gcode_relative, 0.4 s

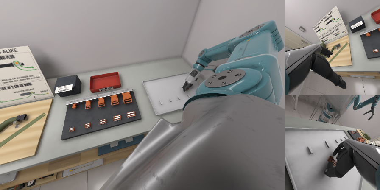R 190 -609 7, 0 1 -100, 12 99 1, 17, tips 17 25 106, 17 69 107, 6 44 75. L 462 226 227, 0 0 -100, -100 0 0, 96, tips 15 12 123, 21 -106 124, 4 -106 125. Base. Head -49 52. Camera 111 -57 527, 41 -47 -78, -75 -66 0

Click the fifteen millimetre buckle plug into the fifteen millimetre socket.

T1 G91 G1 X0.3 Y0.8 Z-5.7 A0.0 B0.0 C0.0 S16.9
